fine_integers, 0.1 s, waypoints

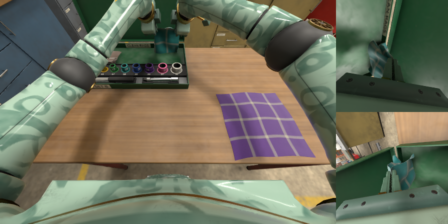R 780 -44 121, 70 14 -70, -71 1 -70, 3. L 783 60 124, 70 -14 -70, 71 0 71, 4. Base. Head 0 60. Camera 187 0 383, 50 0 -87, 0 -100 0
78034,-4422,12107,-17622,16731,-5865,255,78258,6030,12356,17653,16655,5866,366,0,0,0,-11,10514

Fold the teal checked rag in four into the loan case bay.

75978,-4090,11265,-17732,16762,-5926,0,76278,6266,11638,17730,16704,5847,0,35,8,0,-11,10429
